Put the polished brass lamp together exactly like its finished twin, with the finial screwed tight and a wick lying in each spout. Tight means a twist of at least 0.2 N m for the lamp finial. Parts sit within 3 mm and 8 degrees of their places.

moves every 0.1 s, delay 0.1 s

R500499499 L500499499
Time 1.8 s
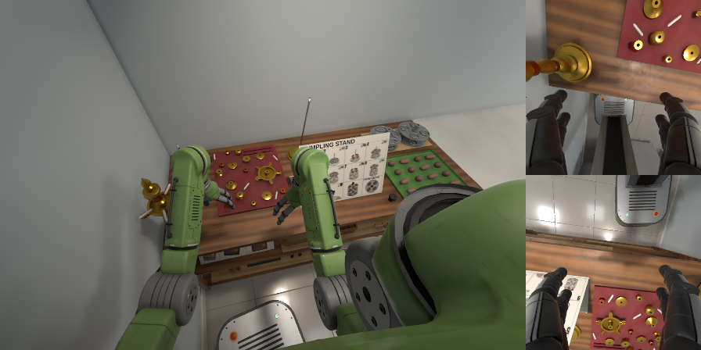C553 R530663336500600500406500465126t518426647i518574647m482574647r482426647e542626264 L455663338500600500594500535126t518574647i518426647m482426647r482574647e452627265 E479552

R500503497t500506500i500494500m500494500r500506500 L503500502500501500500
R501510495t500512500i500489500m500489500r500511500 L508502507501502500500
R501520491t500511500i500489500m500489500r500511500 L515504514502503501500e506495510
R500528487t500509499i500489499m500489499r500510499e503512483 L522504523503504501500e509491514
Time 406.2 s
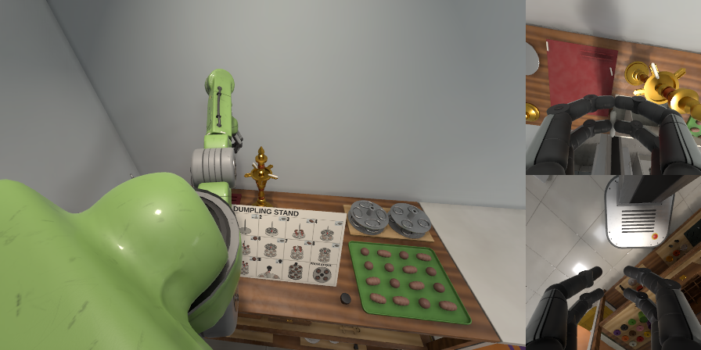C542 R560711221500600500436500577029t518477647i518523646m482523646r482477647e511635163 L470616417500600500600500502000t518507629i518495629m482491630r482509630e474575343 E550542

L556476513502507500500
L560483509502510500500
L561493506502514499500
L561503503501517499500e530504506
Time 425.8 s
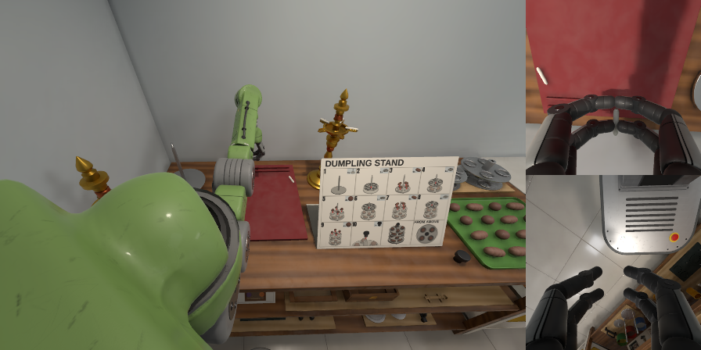C542 R560711221500600500436500577029t518477647i518523646m482523646r482477647e511635163 L489632421500600500400500494000t518507630i518495630m482495630r482513630e483589347 E550542

R500478499e500478500 Le500494497
R500478499e500478500 Le500493497
R500478499e500478500 Le500493497
R500478499e500478500 Le500493497
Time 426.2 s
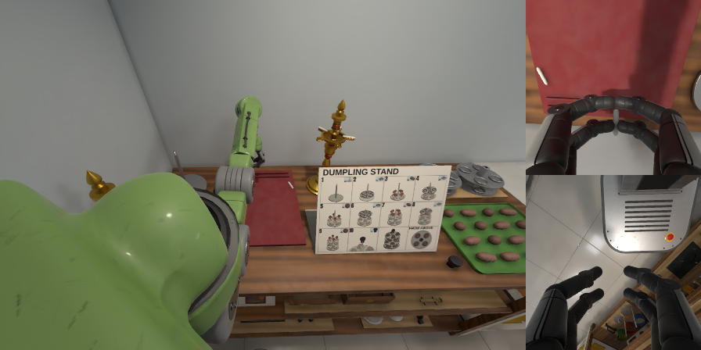C542 R560711221500600500436500577029t518477647i518523646m482523646r482477647e511634163 L489641421500600500400500494000t518507630i518495630m482495630r482513630e483595346 E550542

R500478499e500478500 L500499498e500492497
R500479499e500479500 Le500492497
R500481499e501481500 Le500492498
R500482499e501482500 Le500492498
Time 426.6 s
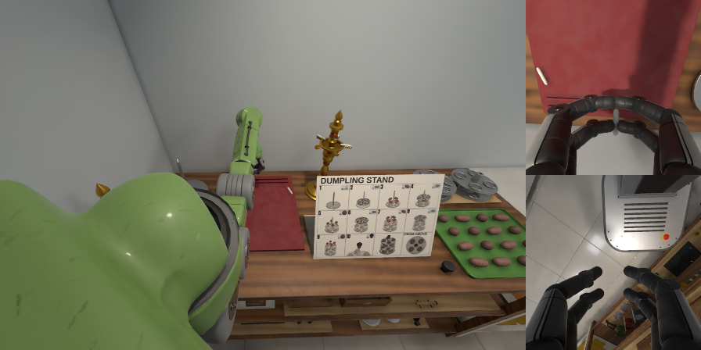C542 R560711221500600500436500577029t518477647i518523646m482523646r482477647e511634163 L489650421500600500400500494000t518507630i518495630m482495630r482513630e483601345 E550542

R500484499e500484500 Le500492498
R500486499e500487500 L500498499e500493498
R500489499e500490500 Le500495499
R500491499e501492500 Le500496499
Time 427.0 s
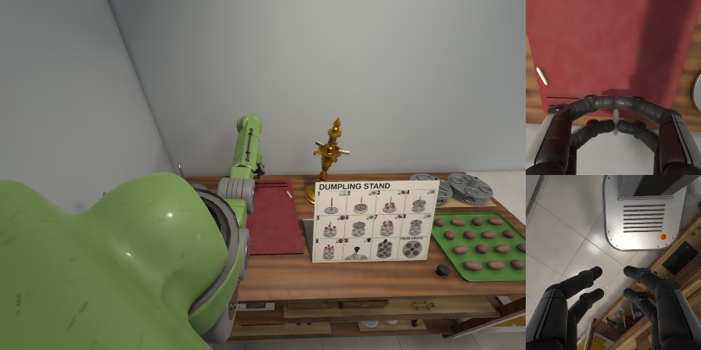C542 R560711221500600500436500577029t518477647i518523646m482523646r482477647e511634163 L489656421500600500400500494000t518507630i518495630m482495630r482513630e483604345 E550542

R500495499e501494500
hold
R500499499
hold
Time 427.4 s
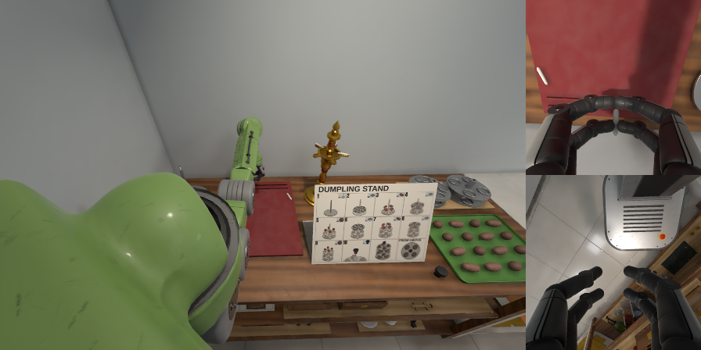C542 R560711221500600500436500577029t518477647i518523646m482523646r482477647e511634163 L489659421500600500400500494000t518507630i518495630m482495630r482513630e483605344 E550542

hold
hold
L504493499501497500500
L510486500501493500500
L517477500502489500500
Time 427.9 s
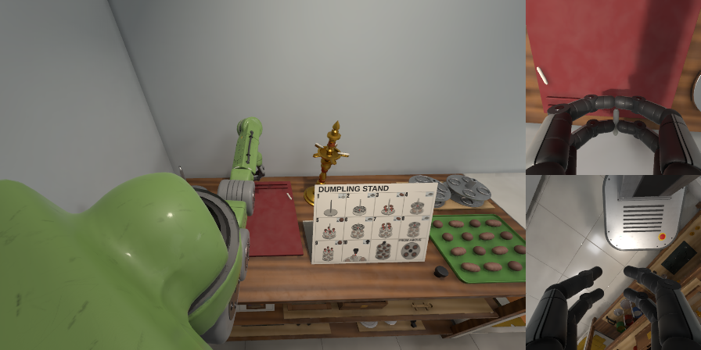C542 R560711221500600500436500577029t518477647i518523646m482523646r482477647e511634163 L489658421500600500400500493000t518507630i518495630m482495630r482513630e484605344 E550542

L524471498503488501500
L530464494503491501500
L536459490502495500500
L539457486502500500500
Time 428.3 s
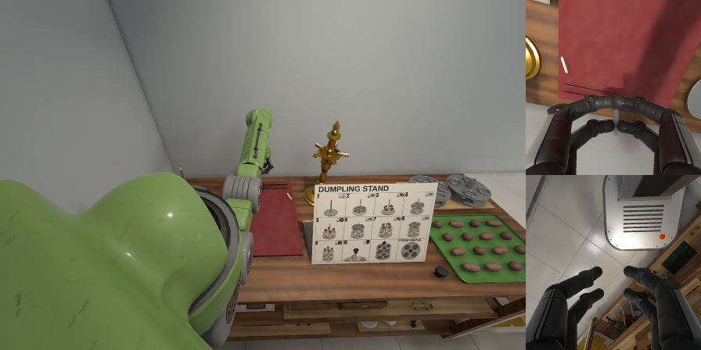C542 R560711221500600500436500577029t518477647i518523646m482523646r482477647e511634163 L499647420499600504402500478000t518507630i518495630m482495630r482513630e488600343 E550542

L541457482502506501500
L543460478501512500500
L544463476500516500500
L546467476499518500500
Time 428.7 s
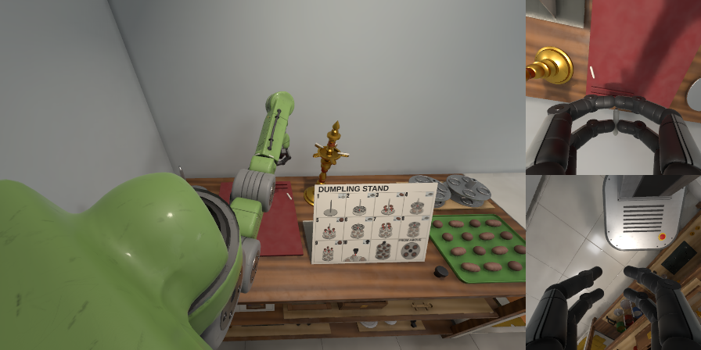C542 R560711221500600500436500577029t518477647i518523646m482523646r482477647e511634163 L516630414499600507401500485000t518507630i518495630m482495630r482513630e496592339 E550542

L549471476498519500500
L552475478497517500500
L554479480497513500500
L556484484497506500500
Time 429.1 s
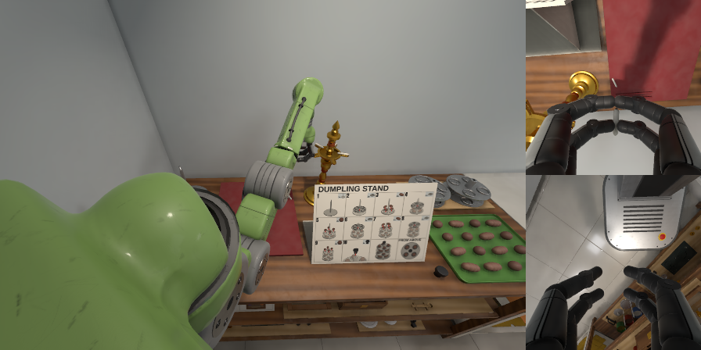C542 R560711222500600500436500577029t518477647i518523646m482523646r482477647e511634163 L536618405500600506401500510000t518507630i518495630m482495630r482513630e506582336 E550542

L555489489497500500500
L549493495498493500500e530481509
L541496499499489499500
L529500502499489499500
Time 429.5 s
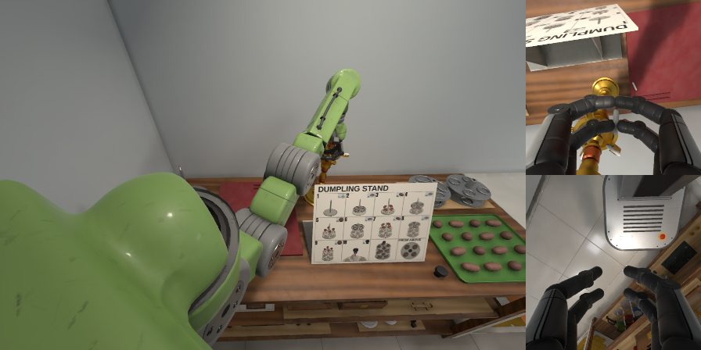C542 R559711221500600500436500577029t518477647i518523646m482523646r482477647e511634163 L558613400499600501401499512000t518507630i518495630m482495630r482513630e518572337 E550542

L519502503500490499500
L509501501
L502500500
hold
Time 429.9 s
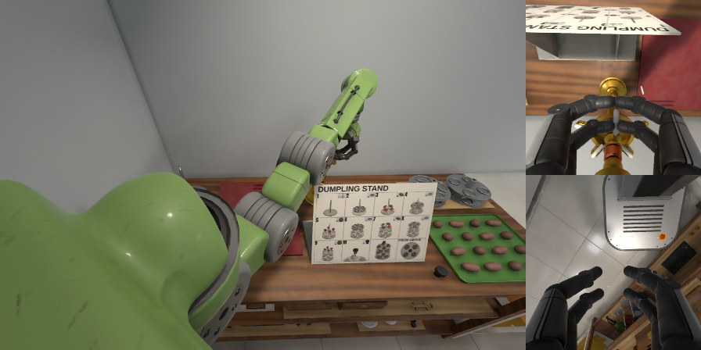C542 R559711221500600500436500577029t518477647i518523646m482523646r482477647e511634163 L568613400499600500400499499000t518507630i518495630m482495630r482513630e524568339 E550542

hold
hold
hold
hold
L502503500500499500500
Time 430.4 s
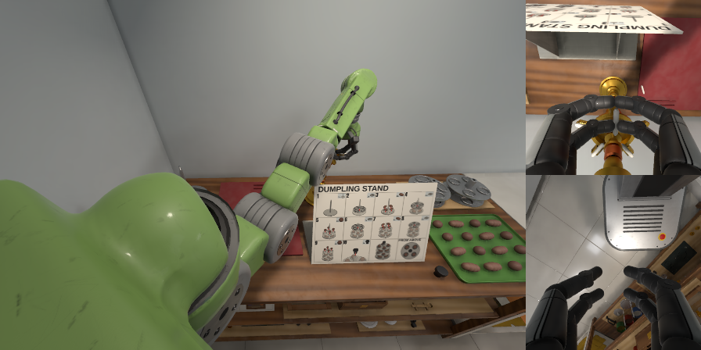C542 R559711221500600500436500577029t518477647i518523646m482523646r482477647e511634163 L568614401500600501400500499000t518507630i518495630m482495630r482513630e524568339 E550542

L503508501500498500500
L503513501
L501514500
L499513499
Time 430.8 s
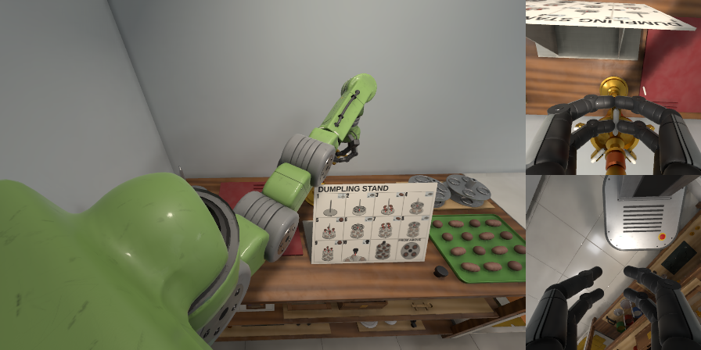C542 R559711221500600500436500577029t518477647i518523646m482523646r482477647e511634163 L569618402500600500400500497000t518507630i518495630m482495630r482513630e525570340 E550542

L499509499
hold
hold
L499499498
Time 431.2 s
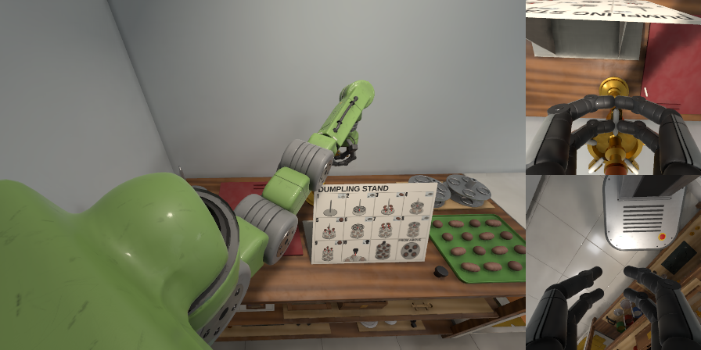C542 R559711221500600500436500577029t518477647i518523646m482523646r482477647e511634163 L569621402500600500400500497000t518507630i518495630m482495630r482513630e525573340 E550542

hold
hold
hold
hold
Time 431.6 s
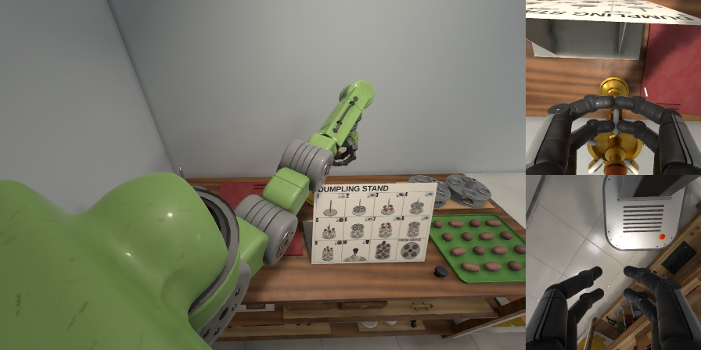C542 R559711221500600500436500577029t518477647i518523646m482523646r482477647e511634163 L569621402500600500400500497000t518507630i518495630m482495630r482513630e525573340 E550542

Lt500499499i500502498m500502498r500497498
Lt500504500i500496500m500496499r500500499
Lt500508501i500490501m500490500r500502501
Lt500508501i500490501m500490501r500503501
